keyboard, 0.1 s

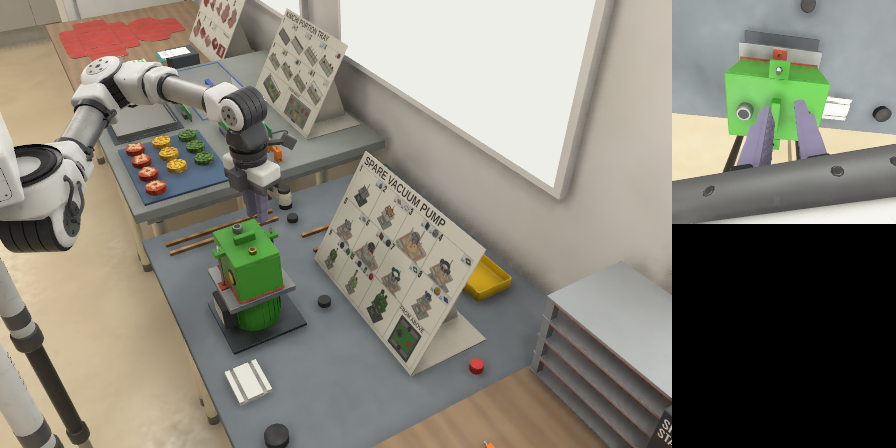R -176 674 941, 0 100 0, 75 0 -67, 22. Base. Camera 953, -2 60 80, 100 3 0

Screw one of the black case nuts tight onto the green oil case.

> d4 f1 q4
